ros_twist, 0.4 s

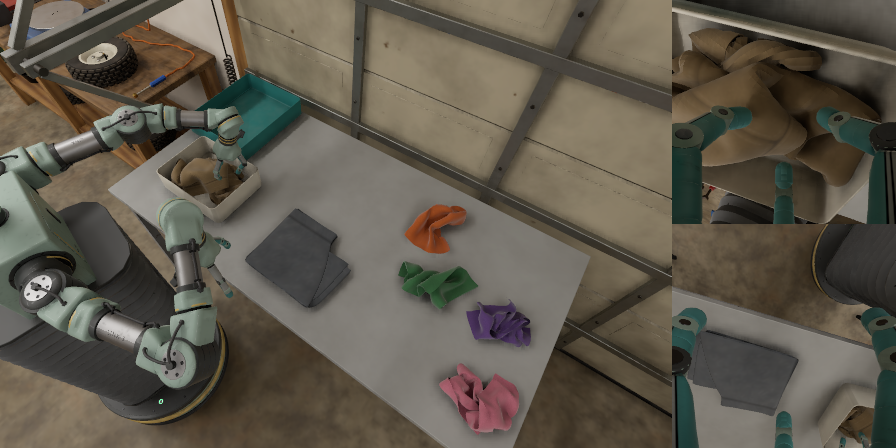R 343 -334 1086, 0 0 -100, 0 100 0, 142, tips 0 -82 147, 71 41 147, -71 41 147. L 607 99 918, -21 16 -96, 78 -56 -27, 66, tips 0 42 147, 36 -20 147, -35 -21 147. Base. Camera 295 -882 1959, 36 42 -83, 75 -66 0

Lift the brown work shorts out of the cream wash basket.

right_twist: {linear: {x: 0.000, y: -0.001, z: 0.000}, angular: {x: 0.00, y: 0.00, z: 0.00}}
right_gripper: {position: 0.142}
right_thumb: {thumb_x: 0.000, thumb_y: 0.000, thumb_z: 0.000}
right_index: {index_x: 0.000, index_y: 0.000, index_z: 0.000}
right_middle: {middle_x: 0.000, middle_y: 0.000, middle_z: 0.000}
left_twist: {linear: {x: -0.027, y: 0.008, z: -0.077}, angular: {x: 0.01, y: 0.01, z: 0.00}}
left_gripper: {position: 0.067}
left_thumb: {thumb_x: 0.000, thumb_y: 0.000, thumb_z: 0.000}
left_index: {index_x: 0.000, index_y: 0.000, index_z: 0.000}
left_middle: {middle_x: 0.000, middle_y: 0.000, middle_z: 0.000}
cmd_vel: {linear: {x: 0.000, y: 0.000}, angular: {z: 0.000}}
